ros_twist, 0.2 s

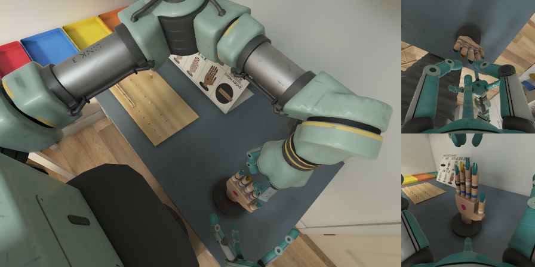R 357 -147 164, 76 64 0, 56 -66 -50, 142, tips 0 -109 127, 96 55 129, -96 55 129. L 415 -89 275, 0 1 -100, 83 -56 -1, 28, tips 0 23 146, 19 -11 146, -19 -11 146. Base. Camera 199 -54 690, 38 29 -88, 75 -65 11

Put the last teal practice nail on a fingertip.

right_twist: {linear: {x: 0.000, y: 0.000, z: 0.000}, angular: {x: 0.00, y: 0.00, z: 0.00}}
right_gripper: {position: 0.142}
right_thumb: {thumb_x: 0.000, thumb_y: 0.000, thumb_z: 0.000}
right_index: {index_x: 0.000, index_y: 0.000, index_z: 0.000}
right_middle: {middle_x: 0.000, middle_y: 0.000, middle_z: 0.000}
left_twist: {linear: {x: -0.044, y: 0.033, z: 0.031}, angular: {x: 0.00, y: 0.00, z: 0.00}}
left_gripper: {position: 0.069}
left_thumb: {thumb_x: 0.000, thumb_y: 0.050, thumb_z: 0.001}
left_index: {index_x: 0.039, index_y: -0.021, index_z: 0.000}
left_middle: {middle_x: -0.044, middle_y: -0.022, middle_z: -0.001}
cmd_vel: {linear: {x: 0.000, y: 0.000}, angular: {z: 0.00}}
